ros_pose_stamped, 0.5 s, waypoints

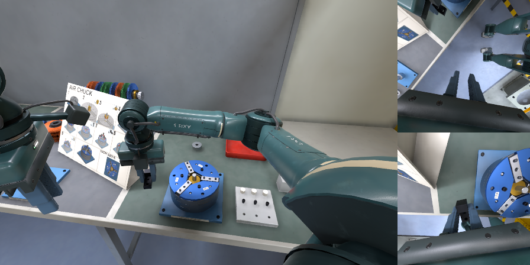R 483 -156 109, 2 0 -100, -50 -86 -1, 22. L 399 31 259, 0 0 -100, -96 27 0, 22. Base. Head -37 34. Camera 100 -53 522, 66 -50 -57, -60 -80 0
right_pose: {position: {x: 0.4832, y: -0.1558, z: 0.1094}, orientation: {x: -0.965, y: 0.261, z: -0.007, w: 0.004}}
right_gripper: {position: 0.0219}
left_pose: {position: {x: 0.3994, y: 0.0306, z: 0.2593}, orientation: {x: -0.606, y: 0.796, z: -0.001, w: 0.001}}
left_gripper: {position: 0.0219}
base: {forward: 0.0000, left: 0.0000, turn_left: 0.000}
head: {pan: -0.648, tilt: 0.602}

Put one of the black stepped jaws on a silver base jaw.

right_pose: {position: {x: 0.4315, y: -0.2427, z: 0.1295}, orientation: {x: -0.994, y: -0.109, z: -0.004, w: -0.002}}
right_gripper: {position: 0.0003}
left_pose: {position: {x: 0.3993, y: 0.0305, z: 0.2594}, orientation: {x: -0.606, y: 0.796, z: -0.001, w: 0.001}}
